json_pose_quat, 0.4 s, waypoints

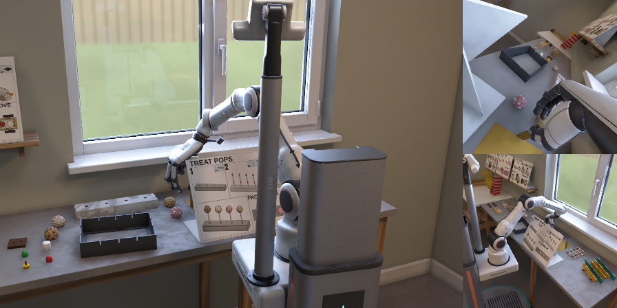R 644 261 97, 1 -3 -100, -20 98 -3, 27, tips 23 43 175, 34 92 178, 9 92 178, -14 57 94, -30 56 84. Base. Camera -1197 548 832, 92 -24 -30, -25 -97 2
{"arm": {"position": [0.644, 0.261, 0.097], "rotation": [0.002, -0.099, 0.995, -0.015], "gripper": 0.027, "thumb": [0.023, 0.043, 0.175], "index": [0.034, 0.092, 0.178], "middle": [0.009, 0.092, 0.178], "ring": [-0.014, 0.057, 0.094], "little": [-0.030, 0.056, 0.084]}, "base": [0.000, 0.000, 0.000]}

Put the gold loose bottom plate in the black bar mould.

{"arm": {"position": [0.641, 0.261, 0.088], "rotation": [-0.002, -0.102, 0.995, 0.000], "gripper": 0.034, "thumb": [0.019, 0.037, 0.178], "index": [0.034, 0.092, 0.179]}}
